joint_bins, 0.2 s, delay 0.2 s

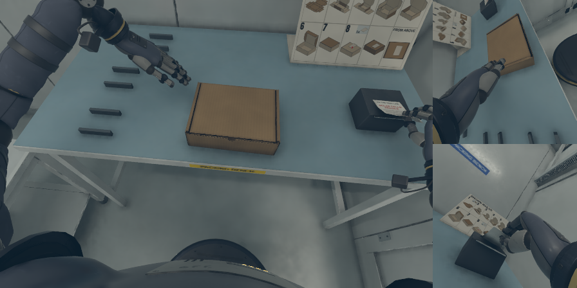R joints -18 30 23 109 124 -10 -87, 522 -442 916, 89 1 -46, 46 0 89, 0, tips 15 43 122, 20 52 125, 4 52 125, -12 47 119, -28 49 109. L joints 58 46 -41 97 84 -94 -33, 522 239 947, -6 20 -98, -29 93 21, 30, tips 56 -104 74, 27 -143 97, 4 -154 102, -17 -145 98, -40 -123 85. Torso joints 650. Base. Head 7 58. Camera 117 8 1346, 52 6 -85, 12 -99 0

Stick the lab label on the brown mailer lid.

119 145 113 147 133 160 130 0 128 128 128 128 128 128 128 128 128 128 128 128 128 128 128 128 128 128 127 128 128 128 79 128 128 128 128 128 128 128 128 128 128 128 128 128 128 128 128 128 128 128 128 128
